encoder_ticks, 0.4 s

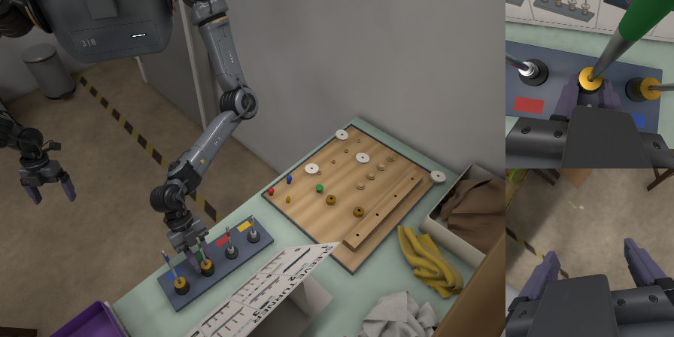R joints 56 72 -93 134 -62 -45 151, 302 -300 831, 25 -4 -97, -18 -98 0, 94. L joints 32 14 -59 77 14 -75 65, 610 108 793, 58 25 -78, 39 -92 0, 32. Torso joints 434. Base. Camera 996 168 1632, -62 14 -77, 25 97 -2
2686,2864,989,3568,1347,1539,3771,94,2417,2211,1377,2927,2204,1198,2789,32,434,0,0,2048

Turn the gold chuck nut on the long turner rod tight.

2685,2862,989,3568,1346,1537,3774,94,2416,2211,1421,2903,2178,1223,2770,32,434,0,0,2048
